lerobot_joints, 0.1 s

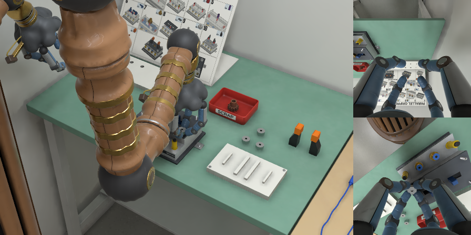R joints 81 3 -106 102 3 -101 7, 495 -66 80, 0 1 -100, 95 32 0, 18, tips 0 -19 177, 19 -1 178, 1 19 178, -18 1 177. L joints 9 -37 3 144 3 -79 -48, 380 304 221, 46 7 -88, -72 61 -33, 50, tips 0 35 179, 35 0 179, 0 -35 179, -34 0 179. Torso joints 645. Base. Camera -348 -800 1102, 56 50 -66, 67 -74 0
{"right_j1.pos": 80.8, "right_j2.pos": 3.3, "right_j3.pos": -106.4, "right_j4.pos": 101.9, "right_j5.pos": 3.5, "right_j6.pos": -100.6, "right_j7.pos": 7.3, "right_grip.pos": 9, "right_thumb_x.pos": 0.0, "right_thumb_y.pos": -19.4, "right_thumb_z.pos": 177.0, "right_index_x.pos": 18.7, "right_index_y.pos": -1.2, "right_index_z.pos": 177.5, "right_middle_x.pos": 0.5, "right_middle_y.pos": 18.6, "right_middle_z.pos": 177.7, "right_ring_x.pos": -18.0, "right_ring_y.pos": 0.6, "right_ring_z.pos": 177.2, "left_j1.pos": 9.2, "left_j2.pos": -36.6, "left_j3.pos": 2.9, "left_j4.pos": 143.8, "left_j5.pos": 3.3, "left_j6.pos": -79.4, "left_j7.pos": -47.9, "left_grip.pos": 25, "left_thumb_x.pos": 0.0, "left_thumb_y.pos": 34.8, "left_thumb_z.pos": 179.2, "left_index_x.pos": 35.0, "left_index_y.pos": 0.0, "left_index_z.pos": 178.9, "left_middle_x.pos": 0.0, "left_middle_y.pos": -34.6, "left_middle_z.pos": 178.9, "left_ring_x.pos": -34.1, "left_ring_y.pos": 0.0, "left_ring_z.pos": 178.7, "t1.pos": 644.8, "forward.pos": 0.0, "left.pos": 0.0, "turn_left.pos": 0.0}

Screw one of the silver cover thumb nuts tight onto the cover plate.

{"right_j1.pos": 82.0, "right_j2.pos": 3.8, "right_j3.pos": -108.2, "right_j4.pos": 102.0, "right_j5.pos": 3.8, "right_j6.pos": -100.5, "right_j7.pos": 30.9, "right_grip.pos": 2, "right_thumb_x.pos": 1.0, "right_thumb_y.pos": -10.4, "right_thumb_z.pos": 173.0, "right_index_x.pos": 4.1, "right_index_y.pos": -1.7, "right_index_z.pos": 169.2, "right_middle_x.pos": -1.3, "right_middle_y.pos": 5.0, "right_middle_z.pos": 170.4, "right_ring_x.pos": -2.7, "right_ring_y.pos": 0.4, "right_ring_z.pos": 168.5, "left_j1.pos": 9.2, "left_j2.pos": -36.6, "left_j3.pos": 2.9, "left_j4.pos": 143.8, "left_j5.pos": 3.3, "left_j6.pos": -79.4, "left_j7.pos": -47.9, "left_grip.pos": 25, "left_thumb_x.pos": 0.0, "left_thumb_y.pos": 34.5, "left_thumb_z.pos": 178.3, "left_index_x.pos": 34.9, "left_index_y.pos": 0.0, "left_index_z.pos": 178.5, "left_middle_x.pos": 0.0, "left_middle_y.pos": -34.4, "left_middle_z.pos": 178.4, "left_ring_x.pos": -34.4, "left_ring_y.pos": 0.0, "left_ring_z.pos": 178.4, "t1.pos": 644.7, "forward.pos": 0.0, "left.pos": 0.1, "turn_left.pos": 0.0}
